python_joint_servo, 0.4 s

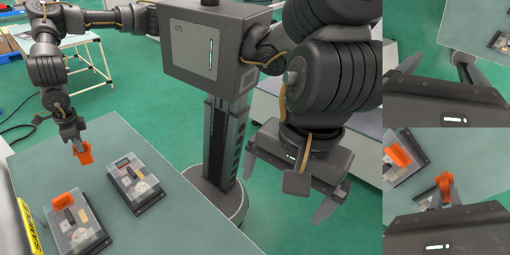R joints 101 20 -114 94 -69 8 7, 548 -172 181, 1 -1 -100, -41 -91 0, 18. L joints -17 138 14 114 -60 37 138, 422 455 406, 0 0 -100, 0 -100 0, 110. Torso joints 802. Base. Camera 662 484 719, -55 -52 -65, -68 74 -2
right.servo_j([1.762, 0.349, -1.996, 1.640, -1.204, 0.145, 0.129])
right.gripper.move(0.018)
left.servo_j([-0.299, 2.405, 0.250, 1.984, -1.048, 0.641, 2.400])
left.gripper.move(0.110)
torso.move(0.802)
base.move(0.000, 0.000, 0.000)

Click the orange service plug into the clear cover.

right.servo_j([1.767, 0.280, -1.958, 1.844, -1.206, 0.087, 0.163])
right.gripper.move(0.000)
left.servo_j([-0.298, 2.404, 0.250, 1.986, -1.048, 0.639, 2.401])
